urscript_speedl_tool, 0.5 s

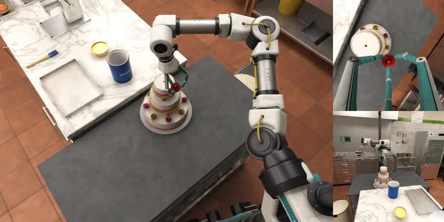R 10 928 678, 17 98 4, 62 -8 -78, 38, tips 0 -25 199, 22 13 199, -22 13 199. Base. Camera 1258, -3 86 51, 100 3 0

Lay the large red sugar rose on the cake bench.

speedl(in_tool([-0.038, 0.103, 0.207, -0.24, 0.40, 0.00]), a=5)
rq_move(221)
set_thumb([0.000, -0.004, 0.000])
set_index([0.004, 0.002, 0.000])
set_middle([-0.002, 0.001, 0.000])
set_base([0.000, 0.000, 0.000])
